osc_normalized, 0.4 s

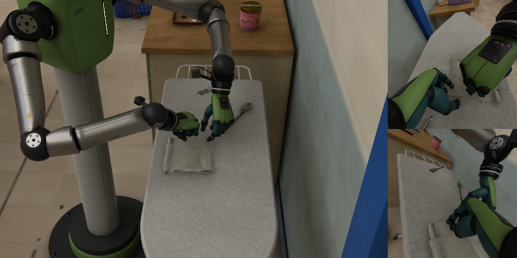R 500 -41 910, -4 18 -98, 27 95 17, 0, tips 10 44 122, 21 47 124, 7 44 68, -10 41 61, -22 40 55. L 556 3 918, -36 -22 -91, -81 55 19, 18, tips 15 -24 124, 15 -70 125, 7 -43 74, -10 -40 66, -21 -39 60. Camera 1206 -1059 1924, -43 65 -62, 84 54 -1

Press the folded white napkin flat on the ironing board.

[-0.005, 0.010, -0.047, 0.000, 0.000, 0.000, 1.00, 0.000, 0.000, 0.000, 0.000, 0.000, 0.000, 0.000, 0.000, 0.000, 0.000, 0.000, 0.000, 0.000, 0.000, 0.000, -0.003, 0.000, -0.068, 0.000, 0.000, 0.000, 0.63, 0.000, 0.000, 0.000, 0.000, 0.000, 0.000, 0.000, 0.000, 0.000, 0.000, 0.000, 0.000, 0.000, 0.000, 0.000]
